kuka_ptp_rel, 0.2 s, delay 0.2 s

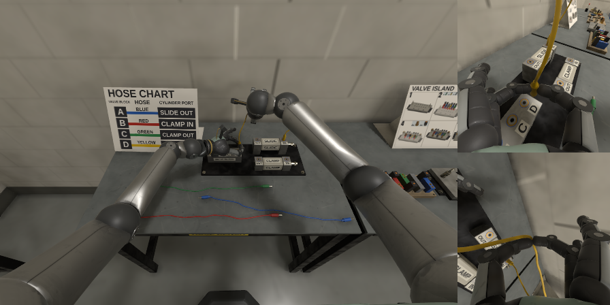R joints 54 19 -46 79 -36 -68 90, 798 -130 234, 75 -10 -65, 63 -17 76, 0, tips 0 -10 130, 23 77 145, 0 5 131, -23 78 145. L joints 39 6 -26 52 -49 -4 103, 718 -69 108, 42 -83 -36, -89 -46 2, 6, tips 0 14 129, 23 -78 145, 0 -10 130, -23 -77 145. Torso joints 848. Base. Camera 135 -2 721, 66 -2 -75, -3 -100 0

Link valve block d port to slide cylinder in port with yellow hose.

R: PTP_REL {A1 0.94, A2 -0.71, A3 -2.07, A4 -3.31, A5 2.63, A6 2.27, A7 -1.11}
L: PTP_REL {A1 1.91, A2 -0.35, A3 -0.53, A4 -4.49, A5 -0.44, A6 2.94, A7 -1.90}
L: GRIP(0.0)
